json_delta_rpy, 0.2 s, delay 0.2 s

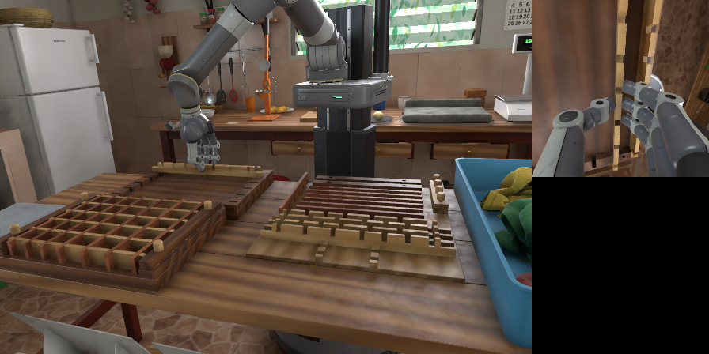R 464 -257 86, -24 -8 -97, -94 -25 25, 4, tips 0 -18 175, 30 10 178, 0 10 178, -30 10 178. Base. Camera 1355 626 418, -78 -55 -30, -56 82 -6

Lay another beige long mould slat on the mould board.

{"arm": {"position": {"x": -0.7, "y": 0.1, "z": -2.4}, "rotation": {"roll": 1.0, "pitch": 0.1, "yaw": 0.1}, "grip": 0.00}}
